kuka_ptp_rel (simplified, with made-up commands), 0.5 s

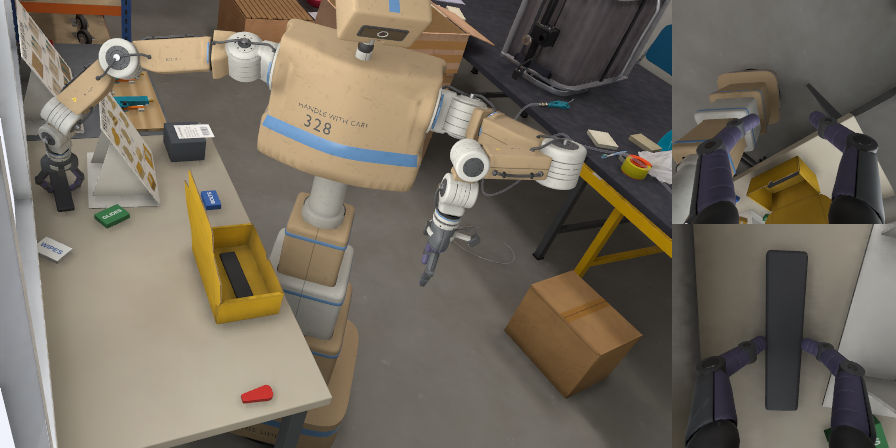R joints 65 76 -125 54 -45 15 -46, 129 -730 815, -21 -15 -97, -59 81 0, 38, tips 0 -28 144, 0 27 145. L joints 108 44 -101 127 -84 11 -9, 317 270 1038, 0 0 -100, 100 -2 0, 59, tips 0 38 146, 0 -37 146. Torso joints 584. Base. Camera 1370 32 1942, -78 1 -62, -16 96 21

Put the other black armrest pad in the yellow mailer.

R: PTP_REL {A1 13.89, A2 8.84, A3 4.26, A4 11.05, A5 -14.88, A6 -10.61, A7 -5.41}
R: GRIP(22.4)
R: SET_thumb({thumb_x 0.0, thumb_y 7.3, thumb_z -3.7})
R: SET_index({index_x 0.0, index_y -5.7, index_z -4.2})
L: PTP_REL {A1 -0.02, A2 0.24, A3 -0.02, A4 0.15, A5 0.03, A6 -0.07, A7 -0.08}
L: GRIP(59.0)
